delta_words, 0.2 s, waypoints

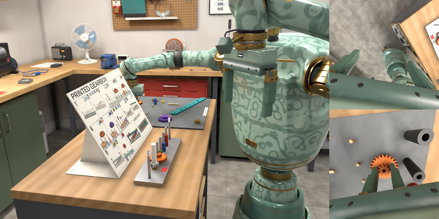R -167 447 1369, 0 100 0, -100 0 8, 27. L 173 195 622, 0 100 0, -47 0 88, 110. Base. Camera 490, -1 31 95, 100 3 0

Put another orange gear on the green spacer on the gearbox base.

R left 1 up 15 tipaway 0 close 10 L right 0
